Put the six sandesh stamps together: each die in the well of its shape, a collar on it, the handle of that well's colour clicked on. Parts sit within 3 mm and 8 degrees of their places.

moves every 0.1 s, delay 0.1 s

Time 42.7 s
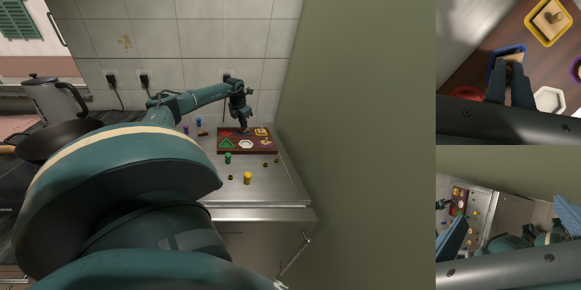C538 R564476199537574556543540419110e537494121 L530605417529594518553500415009e460553356 E560538

L500511500
L500507500
hold
hold
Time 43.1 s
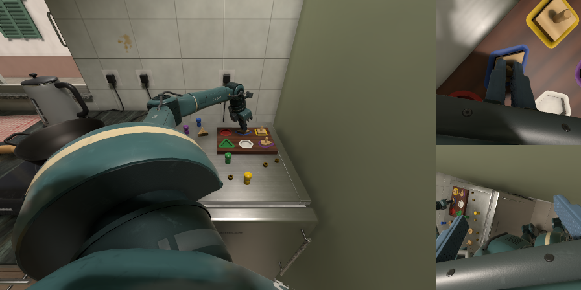C538 R564476199537574556543540419110e537494121 L531609418529594518553500415009e460554356 E560538

hold
L500502500500500501524
L500501500
hold
hold
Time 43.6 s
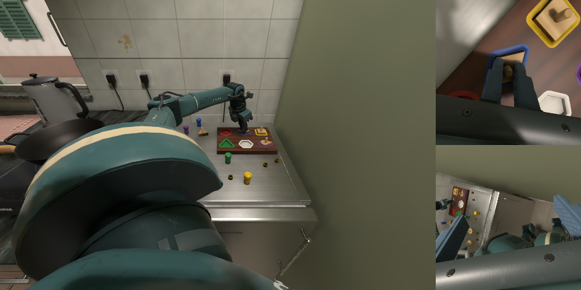C538 R564476199537574556543540419110e537494121 L531609418529594518553501415015e461554356 E560538

hold
hold
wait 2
L496496496
L491491488500498500500
